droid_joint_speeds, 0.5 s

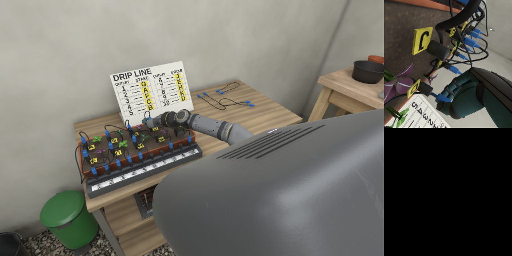R joints 42 49 69 81 9 15 -136, 687 116 986, 93 2 -37, -3 100 -3, 8, tips 12 28 104, 17 49 105, 4 49 105. Torso joints 418. Base. Camera -75 244 1544, 71 -32 -63, -40 -91 0

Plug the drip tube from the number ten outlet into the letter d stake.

[-0.02, 0.00, -0.01, -0.02, 0.00, 0.00, 0.01, 1.00, 0.000, 0.000, 0.000, 0.000, 0.000, 0.000, 0.000, 0.000, 0.000, 0.000, 0.000, 0.000, 0.000]
